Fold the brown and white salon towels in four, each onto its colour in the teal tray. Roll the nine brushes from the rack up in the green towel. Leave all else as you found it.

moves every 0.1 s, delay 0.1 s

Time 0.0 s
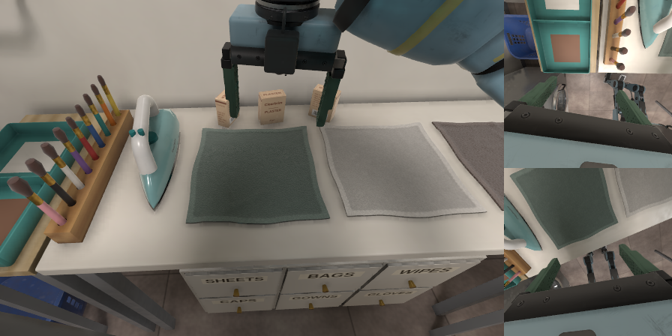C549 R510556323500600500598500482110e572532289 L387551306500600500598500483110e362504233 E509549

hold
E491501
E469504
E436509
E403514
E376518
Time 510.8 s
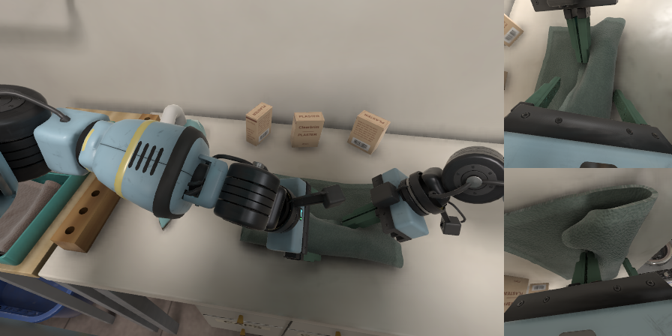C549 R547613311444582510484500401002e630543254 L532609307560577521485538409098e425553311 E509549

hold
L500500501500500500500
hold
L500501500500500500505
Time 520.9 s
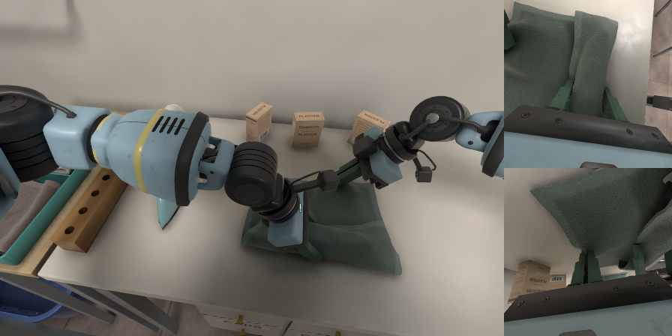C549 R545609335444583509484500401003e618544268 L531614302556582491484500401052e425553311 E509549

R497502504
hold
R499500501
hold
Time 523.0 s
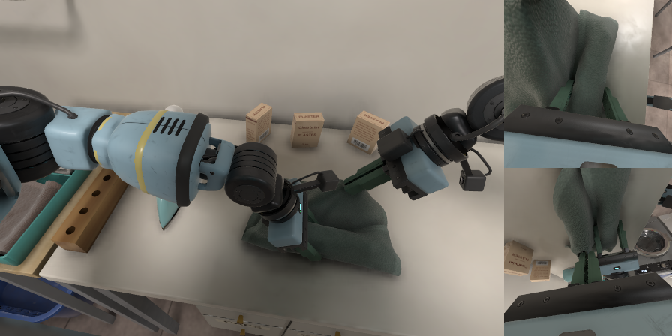C549 R543589314444583510484501401003e628532255 L531615303556582491484500401052e425553312 E509549

R497500475
R496503475
R496506476
R497509477
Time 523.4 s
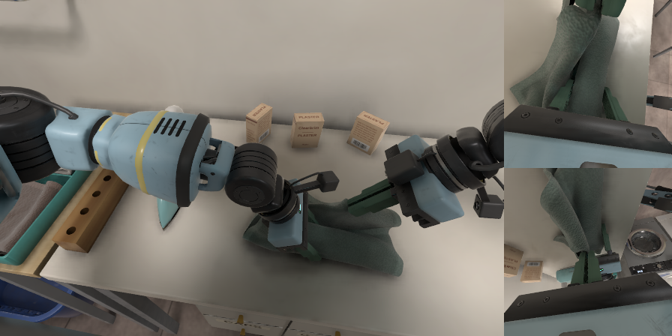C549 R541589303444583510484501401003e631532250 L531615303556582491484500401052e425554312 E509549

R497511480e504501493
R498513482e502501495
R498515484
R499516487
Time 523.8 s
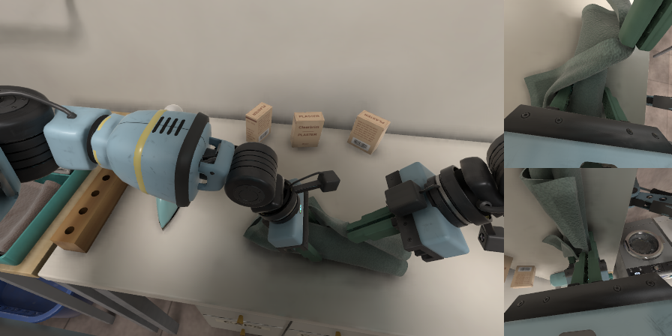C549 R539593294444583510484501401003e633532247 L531614302556582491483500401052e425553311 E509549

R500511492
R500504496
hold
hold
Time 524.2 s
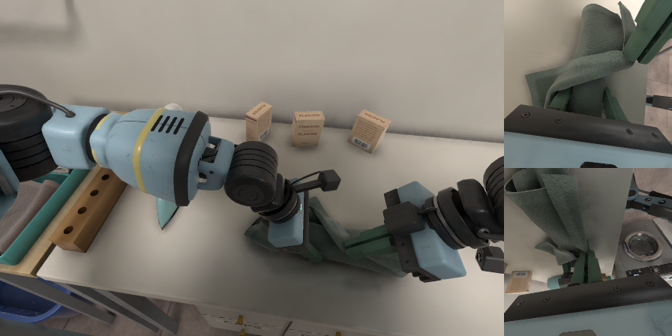C549 R539597291444582510484501401003e633533246 L531613302556582491483500401052e425553311 E509549

hold
hold
hold
R500500499 L500501502500499501503
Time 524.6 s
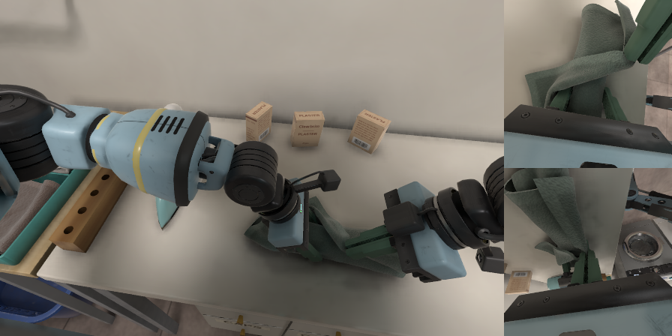C549 R539597291444582510484501401003e633533246 L531614302556582490483500401052e425553311 E509549

R500501499 L500500502500499501507
R500501498
R500501498 L499500503
R500502497 L498500503
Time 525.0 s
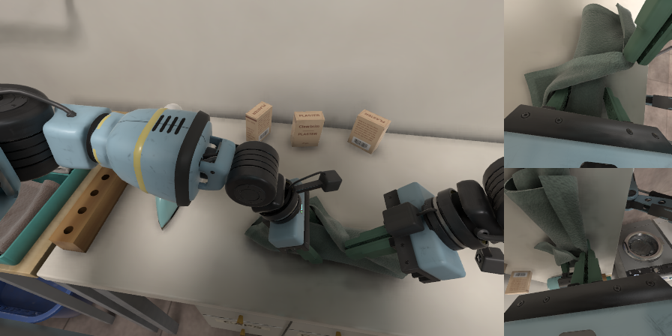C549 R539597291444582510484501401003e633533246 L531614302555583491483500401059e426553311 E509549

R500503496 L496500503
R499503496 L493500504
R499504496 L491499504500499500505
R499505496 L489499504
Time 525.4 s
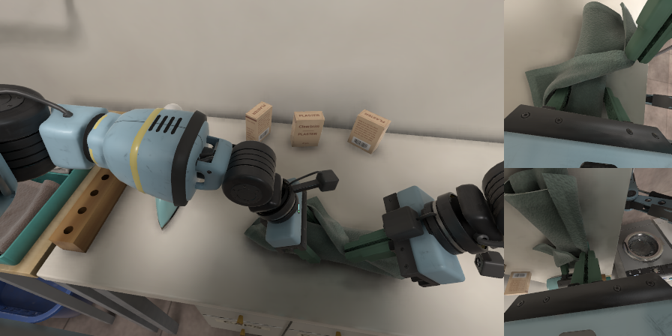C549 R539598290444582510484501401003e633534246 L530614302555583491483500401059e424553311 E509549

R499505496 L489499505
R499505496 L489500505
R500505496 L489500505e490496497
R500505496 L488500505e490495497
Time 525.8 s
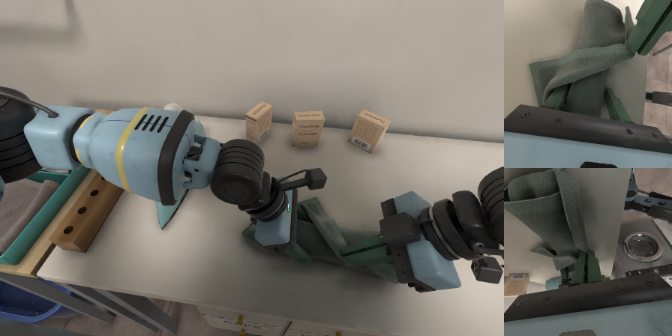C549 R538600289444582510484501401003e633535246 L526613302556583490483500401063e420553311 E509549

R499505496 L488500505
R499506495 L487501505
R500504496 L488499505
R500503497 L492499505
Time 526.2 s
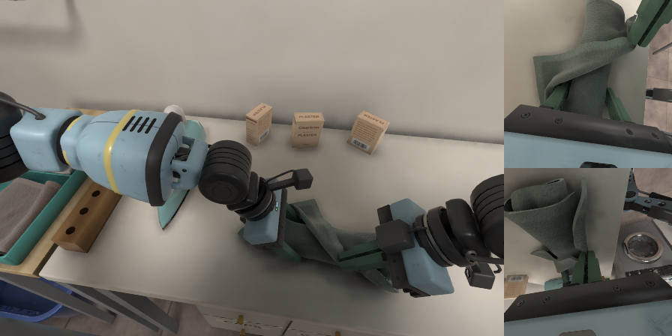C549 R538603288444582510484501401003e633536247 L521615303556582490483500401063e415553310 E509549

hold
hold
L498500504
R501501498
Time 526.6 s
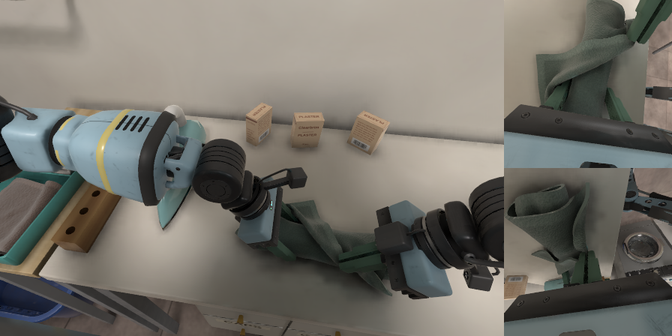C549 R537603288444582511484502401003e633536247 L520614304556582490483500402063e414553309 E509549

hold
L499500504500499501505
L502499503
L505499502501498500506
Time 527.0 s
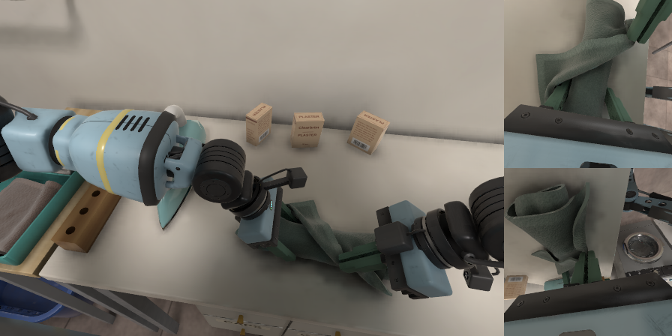C549 R537603288444582511484501401003e633536247 L520614304556582490482499402066e414553309 E509549

L506498501
L505496501500499500504
L504493502
L503491502500499500504
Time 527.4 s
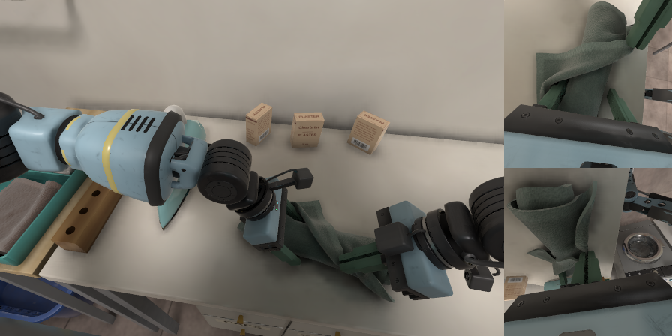C549 R538603288444582510484501401003e633536247 L522614303556582490483500401075e416553310 E509549

L502488502
L501485501
L499482501
L498481501
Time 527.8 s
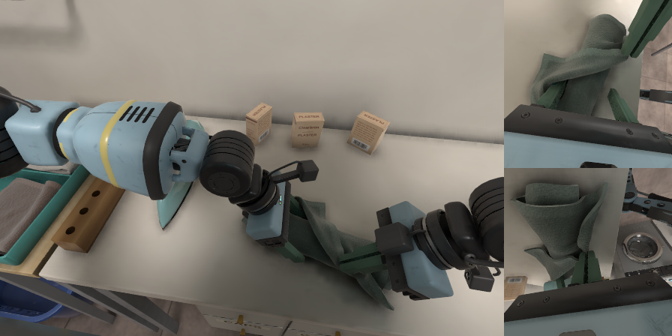C549 R538603287444582510484501401003e633536247 L523609303556582490484500401079e416551310 E509549

L498481501e498486500
L498482501500500501487
L498486504501500506500
L498490509502500511483
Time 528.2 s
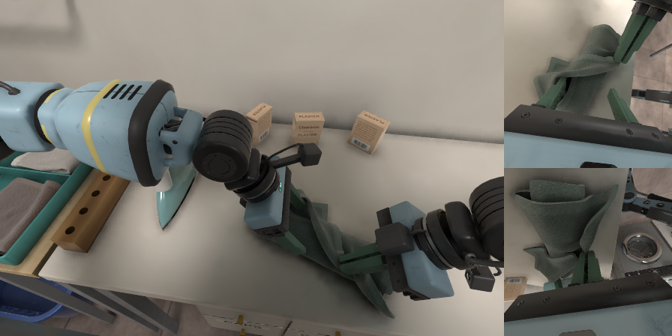C549 R538603287444583509484500401003e633536247 L522601304555583491484499401070e415545310 E509549

L499493517502500513500
L499494523502500513487
L500495528502500513500
L501497529502500512500
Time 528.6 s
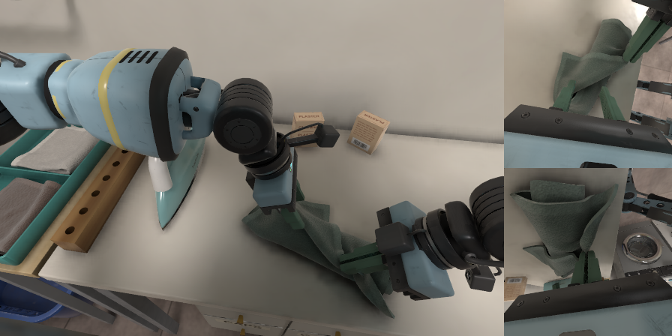C549 R538603287444583510484501401003e633536247 L522597310540591493484500401040e423538311 E509549

L501499519501500508500
L501499507
hold
hold
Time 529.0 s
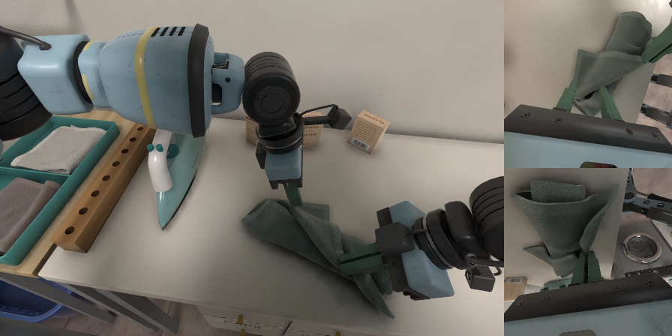C549 R538603287444583509484501401003e633536247 L522596319529596495484499401040e430536312 E509549

R501491502 L497497497500500498507
R502482505 L494494495500500495515e485496498
R503480508 L493492494500500494500
R504482510 L493493494499500495507
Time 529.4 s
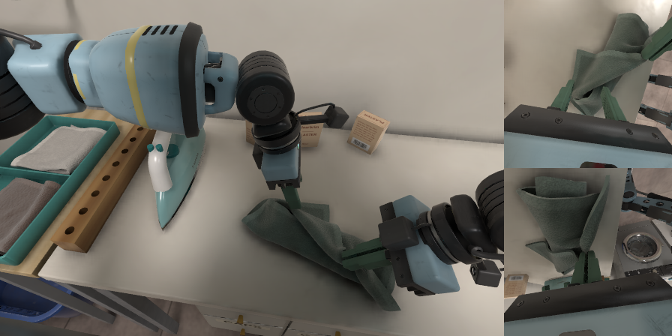C549 R538600288444582510484501401003e633535246 L521595318532595495484500401055e427535311 E509549

R507483515 L494494494499500495500
R509484519 L495494494499500495508
R509487524 L496496495499500496500
R510491526 L497497496499500496507
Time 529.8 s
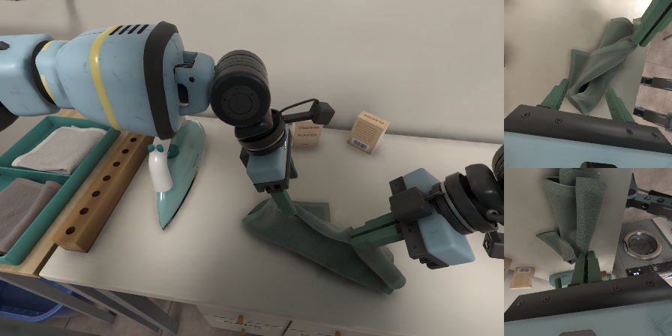C549 R541592294444583509484500401003e633533246 L518592315539592494484500401070e420536311 E509549

R511496528 L498498497499500496500
R512501530 L499499498499500496508
R511505531e493502512 L500500498499500497500
R511508531e492502514 L500500498500500497507
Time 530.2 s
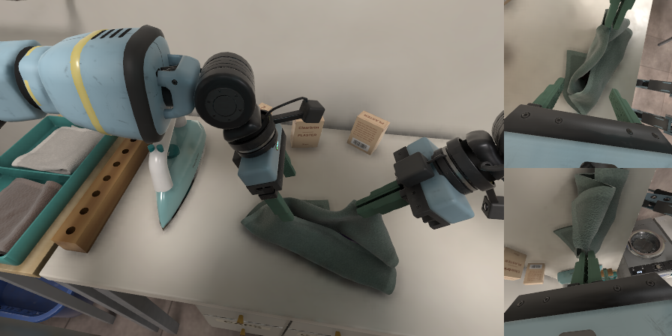C549 R546590307444582509484500401003e632534249 L517591314545589493484500401085e416537310 E509549

R510512531e492506515 L500501499500500497500
R508517531e490508516 L501501500499500496508
R507524529 L502505500499500497500
R506524527 L503504500500500497505
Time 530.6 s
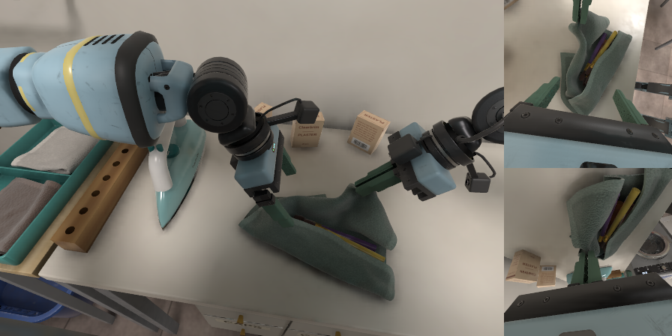C549 R550595320444583509484500401003e628536256 L517592313549587492484500401100e414539310 E509549

R503525522 L503507499499500497500
R499523520 L503506499499500496505
R496520517 L503506500500500496500
R494517515 L503507499500500497500
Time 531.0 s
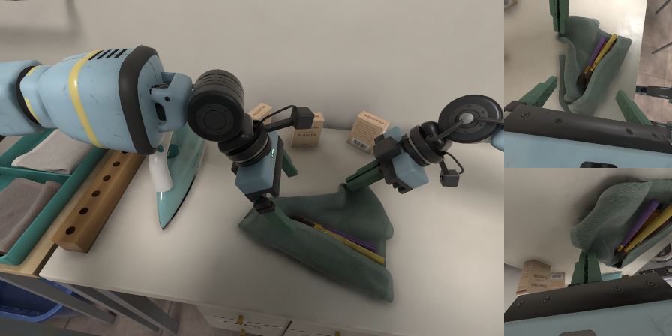C549 R552606330444582509484500401003e623542263 L519594313553584491484499401110e413542309 E509549

R495512514 L503507499
R495507514 L503506500
R495505513 L503505500
R495504512 L502505500
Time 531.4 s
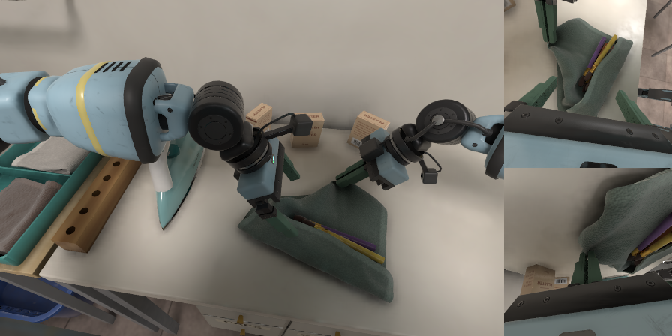C549 R549611337444582509484500401003e618546268 L520597313555583491484500401110e413545310 E509549

R495503511 L502504500
R495502510 L502504499
hold
R499500502
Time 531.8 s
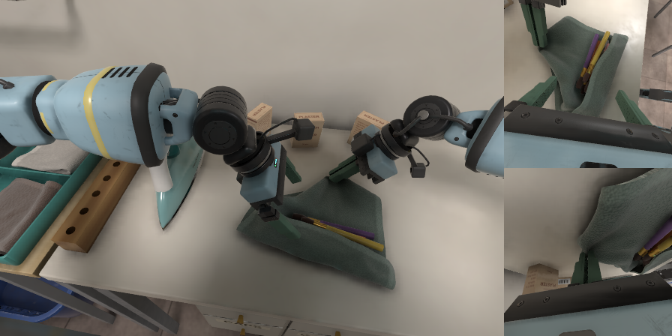C549 R547613341444583509484500401003e614547272 L521599313555583491484500401110e414546310 E509549

hold
hold
hold
R500504500
R500508500
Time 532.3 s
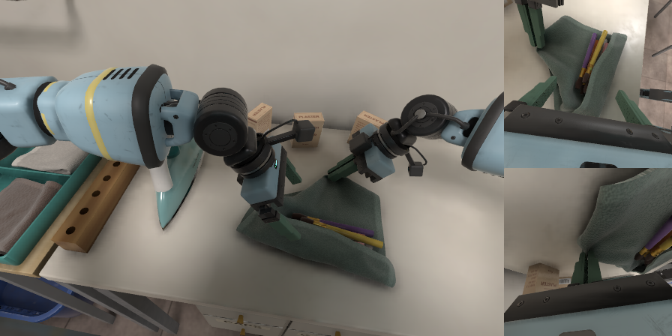C549 R547613342444583509484500401003e614547272 L521599312555583491484500401110e414546310 E509549

R500508501
R501506502500500500514
R501504502500500500506
R501503503501500500515
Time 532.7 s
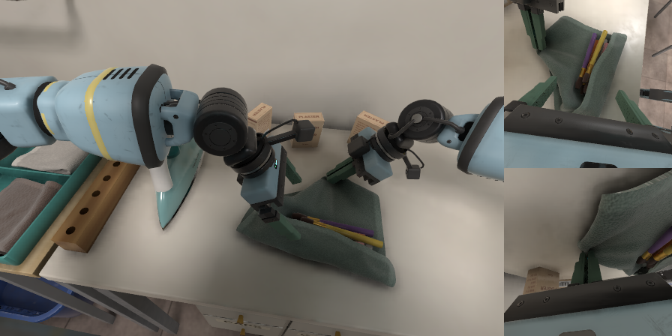C549 R547616342444582509484501401003e614549272 L521599312555583491484500401110e414546310 E509549

R500502504
R501502505501500499519
R500503504501500499500
R501502503
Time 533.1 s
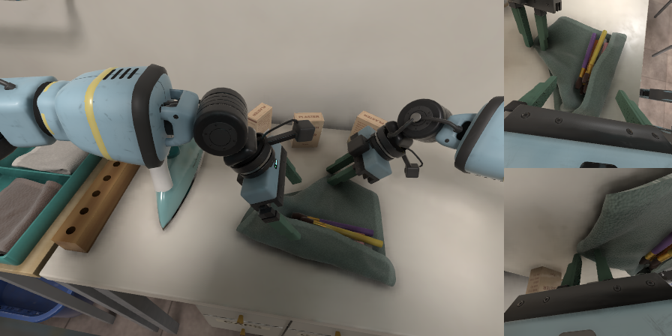C549 R547616344444582511484502401028e613550273 L521599312555583491484500401110e414546310 E509549

R502498502501500498500e500493501
R504493500501501497500 Le500498500
R505487497500501497500
R507483495500500496495
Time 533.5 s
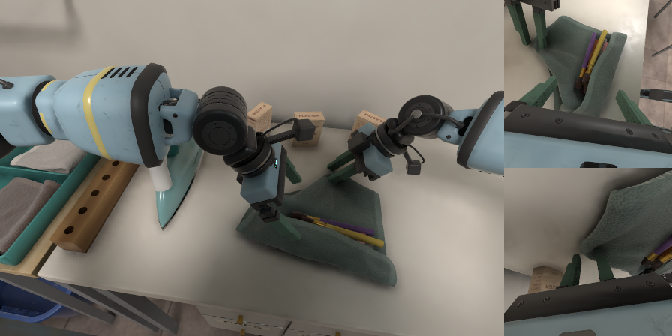C549 R548614344446584512484503401028e613547273 L521599312555583491484500401110e414545310 E509549

R511486487498500494500
R516485480497500493492
R522487469497500492500
R524488460497500491495
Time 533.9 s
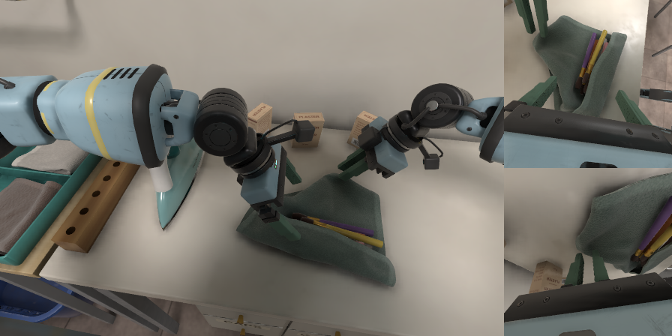C549 R553608339453588510484502401017e616540270 L521599312555583491484500401110e414545310 E509549

R523491456497500491500
R520494456497500491496
R516498458497500490500
R513501460497499488494e509486483
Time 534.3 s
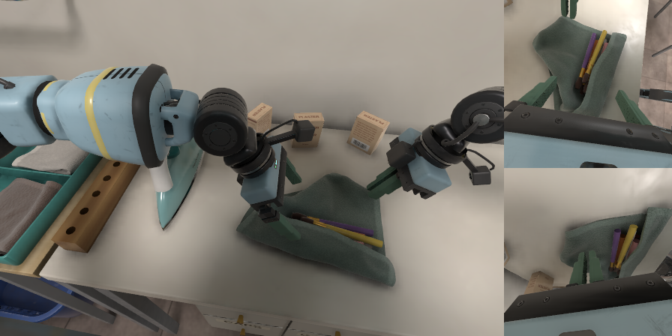C549 R562604321465594507483501401006e626533258 L521599312555583491484500401110e414546310 E509549

R510504459497499487500e506487487
R508504461498500487500e505490489
R505502476499500492500e502493494
hold
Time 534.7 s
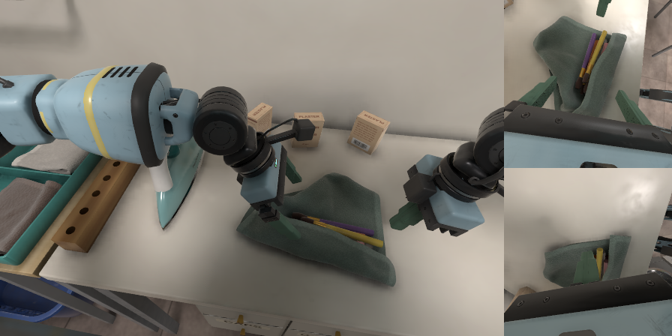C549 R567605304483598504484501401000e630528251 L521599313555583491484500401110e414545310 E509549

hold
L500499501
R500501500500500500514
R500505500500500499509
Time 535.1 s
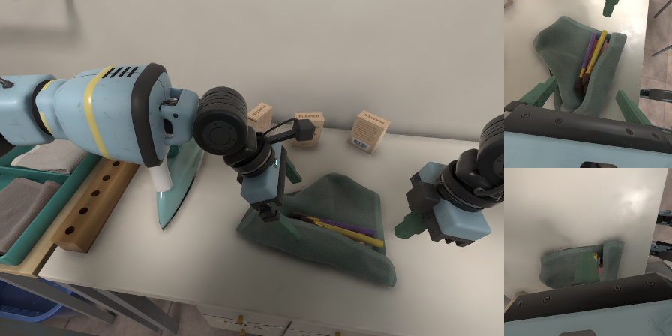C549 R567605302485599503484501401000e630527250 L521599312555583491484500401110e414545310 E509549

R500510500499500498506
R500513500
R501513500500500498500
R501512499
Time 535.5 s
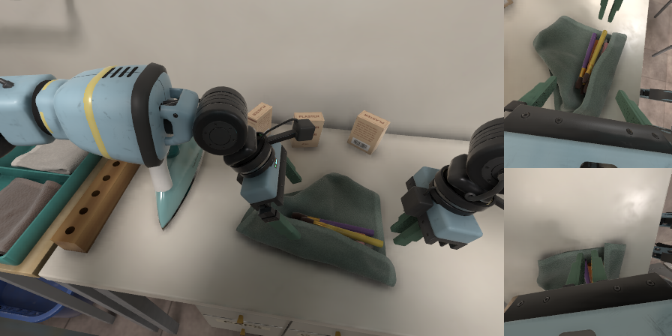C549 R567608302487599502484500401014e629528252 L521599312555583491484500401110e414545310 E509549

R500510499
R499509500
R498509501
R494506501
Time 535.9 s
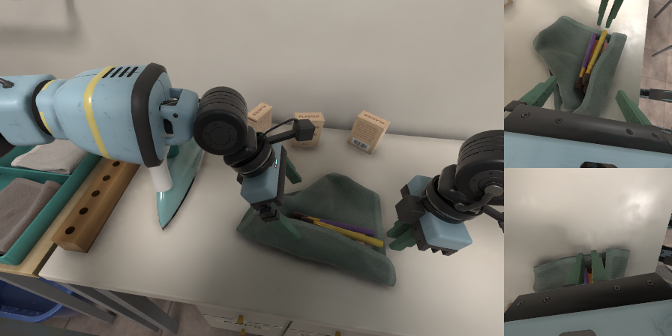C549 R567613301488599502484500401014e628530254 L521599312555583491484500401110e414545310 E509549

R490502502
R488500502
R489500503e492495509
R489500503
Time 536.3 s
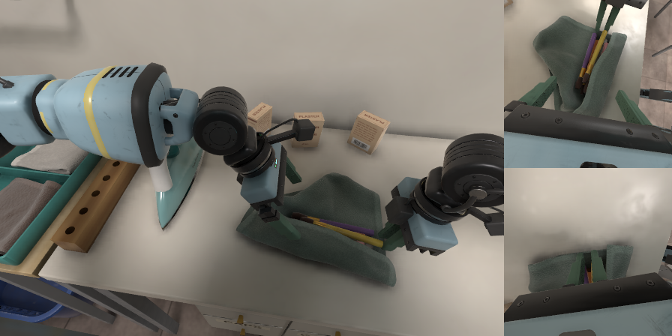C549 R564615302489599502484501401014e626530257 L521599312555583491484500401110e414545310 E509549

R490498502500500500505
R496491500
R502485498500500501500
R502483496502500504500
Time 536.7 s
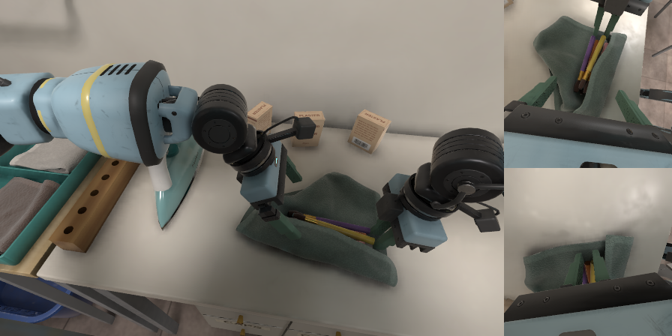C549 R560612303489599502484500401019e624528259 L521598312555583491484500401110e414545310 E509549

R498485495504500506503
R495485495504500508500
R495486496504500508500
R497491497
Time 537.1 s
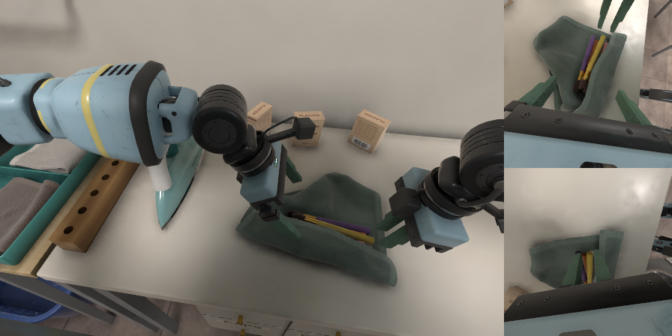C549 R560605301481598507484504401022e628527253 L521598312555583491484500401110e414545310 E509549

hold
hold
hold
R492501497505499505503
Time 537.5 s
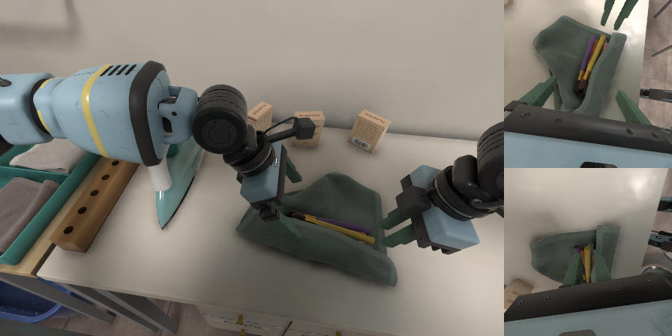C549 R559603300477597509484505401022e630527250 L521598312555583491484500401110e414545310 E509549

R484502495509498510505
R481502493510498512500
R480501494510498512500e509510488
R480501494510498512500e508509489
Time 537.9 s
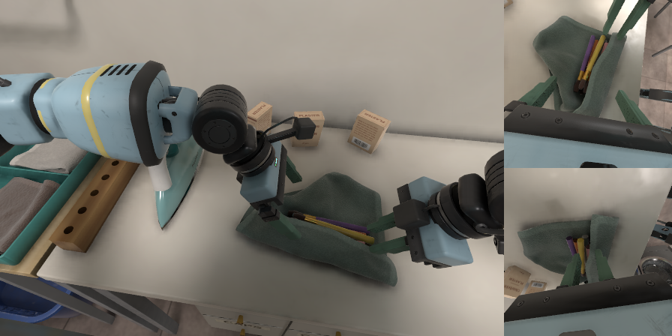C549 R552604298464591520485515402027e633531246 L521598312555583491484500401110e414545310 E509549

R481502494510498511500
R488506496506499507500
R494509499502500503505
R496511500500500501500
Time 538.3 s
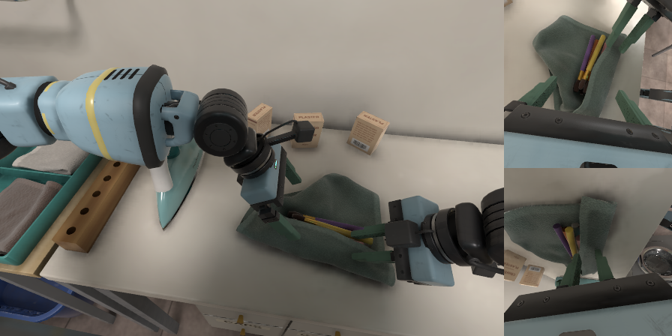C549 R546607297452583529484524404027e635537244 L521599313555583491484500401110e414546310 E509549

R497511501
R498507500500500500494
R499502498500500500490
hold
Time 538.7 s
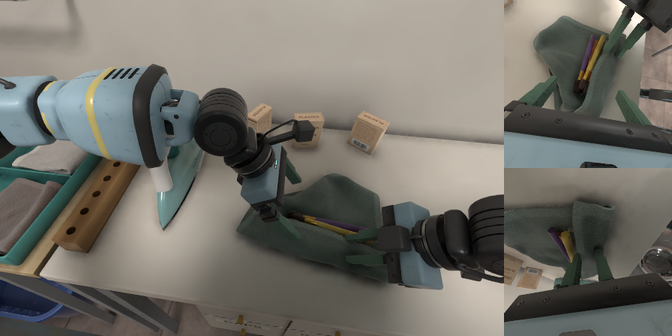C549 R544610297451582529484524404022e634539245 L521599313555583491484500401110e414546310 E509549

R500501498500500500495
R500501498
R500501498500500500497
R500501497
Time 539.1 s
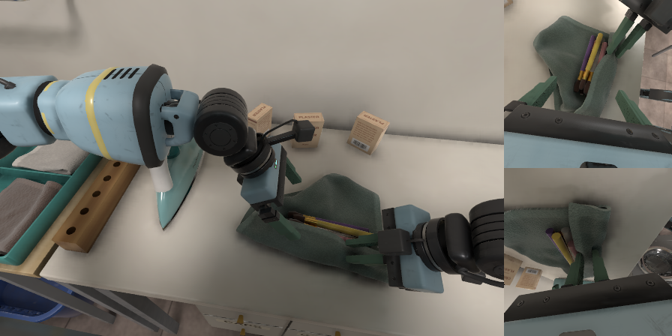C549 R544611296451582529484524404015e635539245 L521599313555583491484500401110e414546310 E509549

R500501497499500500495
R500501498
R499501498500500499497
R499501498
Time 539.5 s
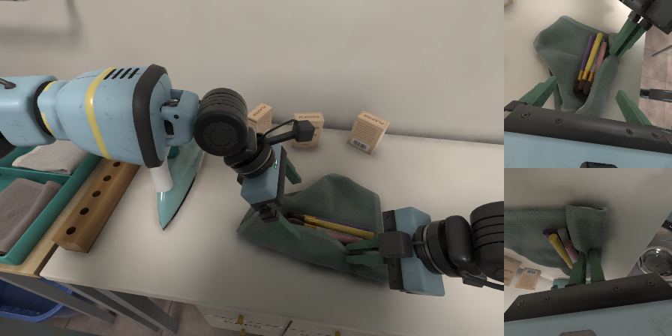C549 R544611295452583529484524404005e635540244 L521599313555583491484500401110e414546310 E509549

R499501498500500500503
R500500499
hold
hold
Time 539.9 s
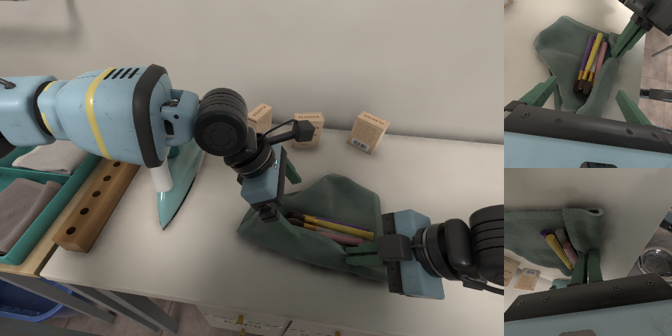C549 R544611294452583529484524404005e635540244 L521599313555583491484500401110e414546310 E509549

R500500500500500500497
R500500500500500500497
hold
hold
